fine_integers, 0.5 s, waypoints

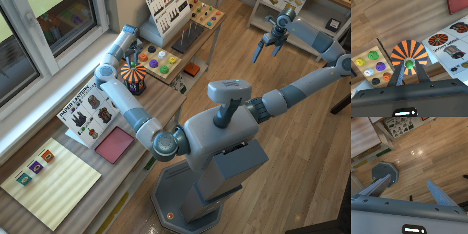R 360 -484 475, 0 0 -100, 0 -100 0, 128. L 751 146 239, 0 0 -100, -28 96 0, 37. Base. Camera -291 456 1490, 42 -28 -87, -41 -91 9
36031,-48369,47510,-31392,-15,34,12800,75085,14638,23907,-4395,31095,-29,3749,0,0,0

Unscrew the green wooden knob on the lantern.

36035,-48401,47490,-31390,-18,36,12800,75030,14559,23954,-7220,30577,5,49,7,-22,-6
